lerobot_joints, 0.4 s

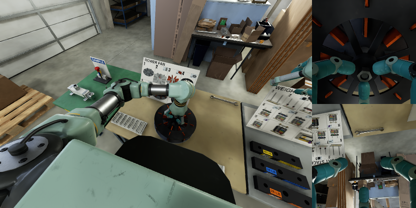R joints 94 58 -60 122 124 -134 59, 506 -319 438, 56 -10 -82, 60 73 32, 60, tips 0 -38 146, 33 19 146, -33 19 146. L joints 65 16 -78 103 110 -124 -72, 436 17 119, 0 0 -100, 95 -30 0, 30, tips 0 23 132, 20 -12 133, -20 -11 133. Torso joints 427. Base. Head 19 52. Camera 97 23 675, 57 20 -79, 33 -94 0
{"right_j1.pos": 93.6, "right_j2.pos": 58.0, "right_j3.pos": -59.8, "right_j4.pos": 121.8, "right_j5.pos": 124.2, "right_j6.pos": -133.6, "right_j7.pos": 59.5, "right_grip.pos": 43, "right_thumb_x.pos": 0.0, "right_thumb_y.pos": -37.7, "right_thumb_z.pos": 146.0, "right_index_x.pos": 33.4, "right_index_y.pos": 19.2, "right_index_z.pos": 146.5, "right_middle_x.pos": -33.4, "right_middle_y.pos": 19.2, "right_middle_z.pos": 146.4, "left_j1.pos": 64.6, "left_j2.pos": 15.7, "left_j3.pos": -78.0, "left_j4.pos": 102.8, "left_j5.pos": 109.5, "left_j6.pos": -123.6, "left_j7.pos": -72.2, "left_grip.pos": 21, "left_thumb_x.pos": 0.0, "left_thumb_y.pos": 23.2, "left_thumb_z.pos": 132.3, "left_index_x.pos": 20.1, "left_index_y.pos": -11.9, "left_index_z.pos": 132.8, "left_middle_x.pos": -19.5, "left_middle_y.pos": -11.0, "left_middle_z.pos": 132.5, "t1.pos": 427.1, "forward.pos": 0.0, "left.pos": 0.0, "turn_left.pos": 0.0, "pan.pos": 19.1, "tilt.pos": 52.4}

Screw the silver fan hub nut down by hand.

{"right_j1.pos": 93.5, "right_j2.pos": 58.1, "right_j3.pos": -59.8, "right_j4.pos": 121.8, "right_j5.pos": 124.2, "right_j6.pos": -133.6, "right_j7.pos": 59.4, "right_grip.pos": 43, "right_thumb_x.pos": 0.0, "right_thumb_y.pos": -37.2, "right_thumb_z.pos": 146.0, "right_index_x.pos": 33.2, "right_index_y.pos": 18.5, "right_index_z.pos": 146.4, "right_middle_x.pos": -32.8, "right_middle_y.pos": 18.6, "right_middle_z.pos": 146.3, "left_j1.pos": 69.9, "left_j2.pos": 16.4, "left_j3.pos": -85.0, "left_j4.pos": 102.3, "left_j5.pos": 108.8, "left_j6.pos": -114.5, "left_j7.pos": -19.3, "left_grip.pos": 21, "left_thumb_x.pos": 0.0, "left_thumb_y.pos": 23.1, "left_thumb_z.pos": 132.3, "left_index_x.pos": 20.0, "left_index_y.pos": -11.9, "left_index_z.pos": 132.9, "left_middle_x.pos": -19.7, "left_middle_y.pos": -11.2, "left_middle_z.pos": 132.7, "t1.pos": 427.5, "forward.pos": 0.2, "left.pos": 0.1, "turn_left.pos": 0.0, "pan.pos": 19.1, "tilt.pos": 52.4}
